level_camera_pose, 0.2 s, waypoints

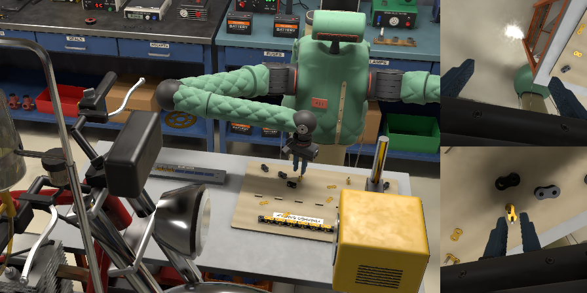R 277 1284 1552, 0 100 1, -83 0 56, 20. L 809 1064 1405, 0 100 0, -99 0 12, 110. Base. Camera 1342, -1 60 80, 100 1 0
R569821638500600501417500556020 L702766601500600500401500512110 B500500500

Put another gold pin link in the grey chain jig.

R571823638500600501416500554020
